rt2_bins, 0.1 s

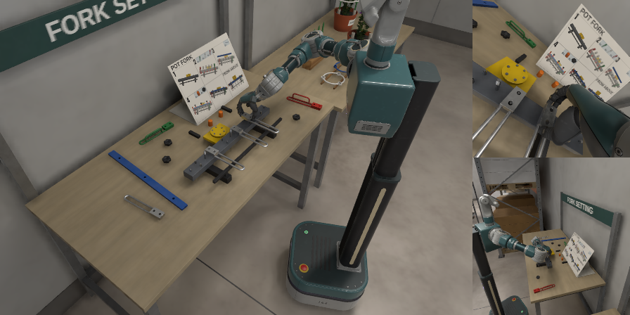R 484 -194 96, -1 0 -100, 90 -43 -1, 43, tips 16 17 124, 24 75 125, 7 75 125, -10 43 56, -22 41 51. Base. Camera 289 1056 1074, 14 -70 -70, -98 -19 0

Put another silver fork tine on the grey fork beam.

0 127 128 124 128 128 128 179 128 128 128 128 128 128 128 128 128 128 128 128 128 128 128 128 128 128
